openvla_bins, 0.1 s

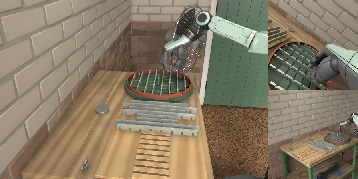R 176 -100 1165, -5 91 41, -99 -10 11, 7, tips 19 43 148, 31 70 150, 8 69 150, -13 48 79. Base. Camera 514, -1 -90 -44

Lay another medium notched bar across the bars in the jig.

127 129 126 129 131 130 16 128 128 128 128 128 128 128 128 128 128 128 128 128 128 128
